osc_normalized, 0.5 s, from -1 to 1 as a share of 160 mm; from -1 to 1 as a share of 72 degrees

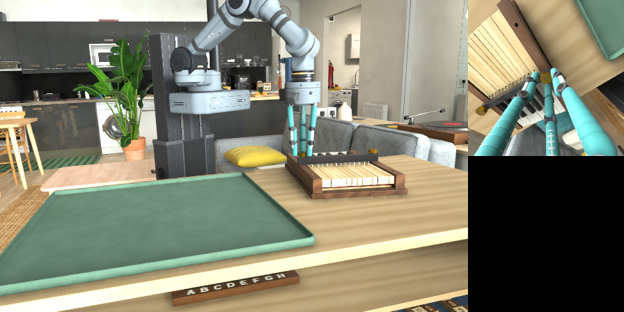R 564 -55 95, 0 0 -100, -48 -88 0, 33. Base. Camera 1149 -894 303, -71 68 -21, 70 72 -4

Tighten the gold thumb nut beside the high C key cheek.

[0.001, -0.005, -0.004, -0.001, 0.000, 0.092, 0.49, 0.000, 0.000, 0.000]
